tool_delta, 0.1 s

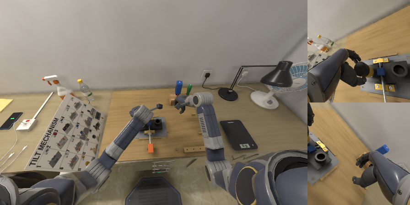R 162 574 427, 0 100 0, -35 0 94, 37, tips 15 21 124, 24 73 125, 6 73 125, -10 41 66, -21 39 60. L -85 614 382, 1 100 1, 48 0 -88, 56, tips 15 -11 124, 24 -82 125, 7 -82 125, -10 -40 66, -22 -39 60. Base. Head -4 50. Camera 759, 0 77 64, 100 0 0

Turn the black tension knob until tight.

R499500500500500500501t499501500i500500500m499500500r500500500l500500500 L501501500500498471501t500501500i500500500m500499499r500500500l500500500 B500500500
